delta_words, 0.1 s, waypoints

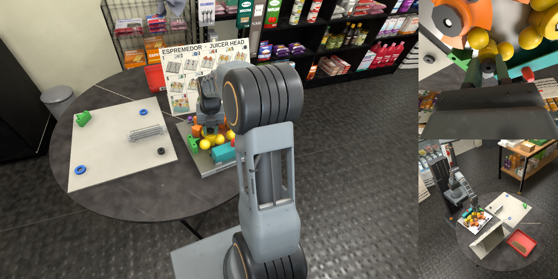R 4 549 532, 1 100 0, 100 -1 5, 29. Base. Head -20 49. Camera 665, 0 75 66, 100 0 0

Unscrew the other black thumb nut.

R right 0 tipaway 0 open 10 B500500500 E499500
